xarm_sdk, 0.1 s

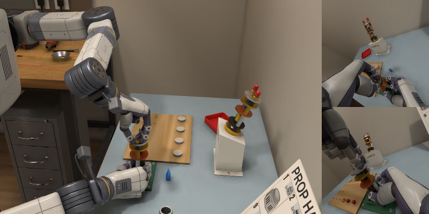R 539 -107 864, 5 93 -36, 99 -1 12, 7, tips 22 31 124, 17 63 125, 6 43 72, -10 40 64, -21 39 58. L 537 -121 963, 2 2 -100, -78 -62 -2, 7, tips 15 -36 124, 24 -58 125, 6 -58 125, -10 -43 56, -22 -42 51. Base. Camera 677 -841 1475, -9 86 -50, 99 11 1
right.set_servo_cartesian([539.3, -107.1, 864.2, 161.5, -68.0, 106.7])
right.set_gripper_position(66)
right.move_thumb(22.0, 30.7, 123.7)
right.move_index(17.0, 62.8, 124.9)
right.move_middle(5.8, 43.4, 72.1)
right.move_ring(-10.1, 40.0, 64.5)
right.move_little(-21.1, 38.9, 58.2)
left.set_servo_cartesian([537.0, -121.2, 963.2, -178.6, 0.1, -51.5])
left.set_gripper_position(61)
left.move_thumb(15.5, -36.1, 123.9)
left.move_index(23.9, -58.2, 125.0)
left.move_middle(5.7, -57.8, 125.2)
left.move_ring(-10.4, -42.5, 55.8)
left.move_little(-22.1, -42.1, 50.7)
base.move(0.0, 0.0, 0.0)

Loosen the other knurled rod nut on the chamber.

right.set_servo_cartesian([539.0, -106.9, 850.9, 164.6, -67.3, 104.0])
right.set_gripper_position(74)
right.move_thumb(14.8, 29.6, 123.9)
right.move_index(15.0, 63.4, 125.1)
right.move_middle(6.2, 43.4, 71.9)
right.move_ring(-10.3, 40.2, 64.3)
right.move_little(-21.0, 39.3, 57.6)
left.set_servo_cartesian([539.6, -120.1, 964.2, -178.6, 0.1, -66.5])
left.set_gripper_position(102)
left.move_thumb(14.6, -33.4, 123.9)
left.move_index(23.6, -59.4, 125.1)
left.move_middle(5.7, -59.9, 124.9)
left.move_ring(-10.6, -42.7, 55.7)
left.move_little(-21.5, -41.3, 51.3)
base.move(-0.1, 0.0, 0.0)
